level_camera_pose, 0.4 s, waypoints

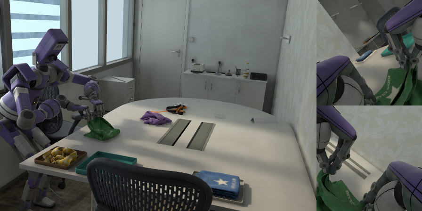R -432 671 2060, 50 87 -4, 86 -50 -7, 0, tips 14 39 125, 23 50 125, 4 51 125, -12 46 122. L -382 670 2154, 26 90 -35, -55 44 71, 0, tips 13 -40 124, 18 -50 125, 5 -49 125, -13 -47 121. Base. Camera 782, 1 26 97, 100 -6 0
R392668765550587496586450493000t500500500i500500500m500500500r500500500 L404668789526590465445544571000t500500500i500500500m500500500r500500500 B500500500

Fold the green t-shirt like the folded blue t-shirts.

R395664764550587497586450494000t504527488i496485494m500494497 L407664788529589464444546569000t505476489i502515494m500506497
